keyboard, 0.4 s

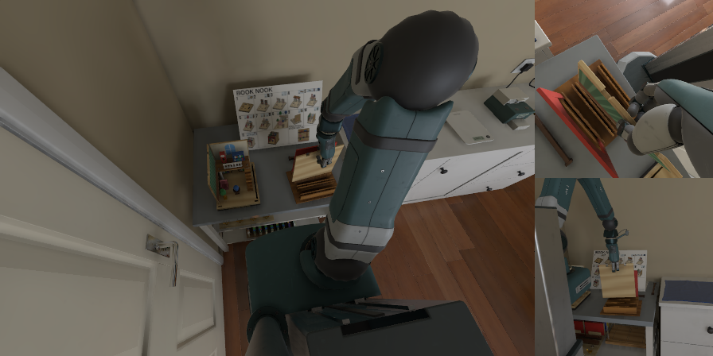R 189 644 492, -23 80 55, 31 60 -74, 0, tips 21 61 114, 23 75 99, 4 77 105. Base. Head -10 61. Camera 1652, 0 87 49, 100 0 0

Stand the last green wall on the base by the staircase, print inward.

> a50 r1 s53 q16 thumb -1 0 1
